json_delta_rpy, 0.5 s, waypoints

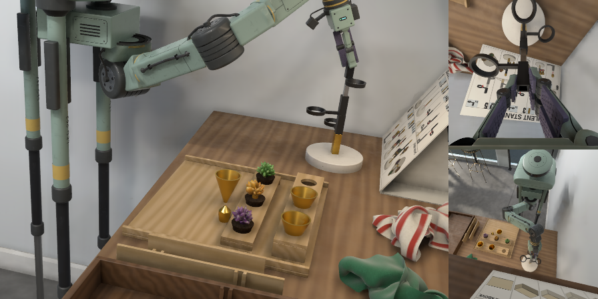R 808 108 294, 39 10 -91, -25 97 0, 18. Base. Camera 771 -1388 619, -17 91 -39, 97 22 9

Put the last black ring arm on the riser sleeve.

{"arm": {"position": {"x": -0.3, "y": -1.1, "z": -5.7}, "rotation": {"roll": 0.3, "pitch": -0.1, "yaw": 0.0}, "grip": 0.08}, "base": {"forward": 0.1, "left": 0.0, "turn_left": 0.0}}
